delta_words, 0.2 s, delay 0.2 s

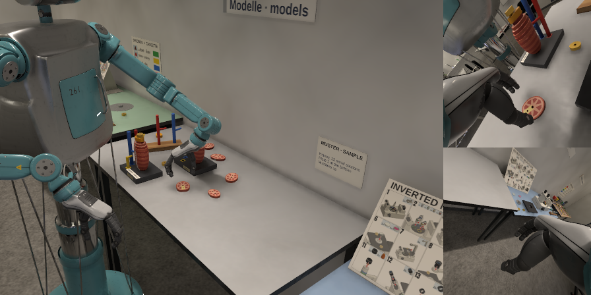R -301 599 777, 1 100 0, 97 -1 -25, 65, tips 15 7 125, 21 87 126, 4 87 125. L -150 681 1292, -2 100 0, 99 1 17, 67, tips 15 -6 125, 21 -88 125, 4 -88 126. Base. Camera 750, 0 41 91, 100 0 0

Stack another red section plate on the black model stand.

R right 0 close 1t500501500i500499500m500500500 L right 1 down 32 near 1 tipaway 0t500500500i500500500m500500500 B500500500
